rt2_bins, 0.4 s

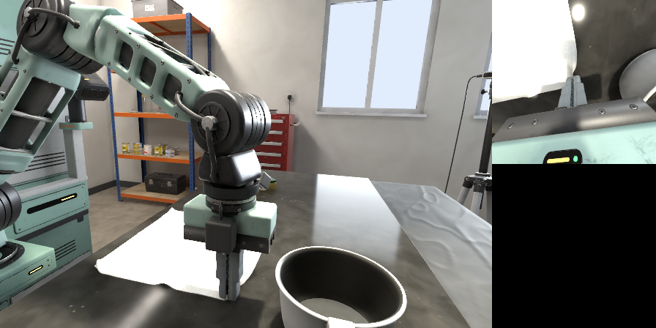R 738 -121 13, 0 0 -100, 100 0 0, 2. Camera 840 -418 253, -26 94 -21, 96 27 2

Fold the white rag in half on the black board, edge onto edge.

0 117 128 164 129 121 128 255
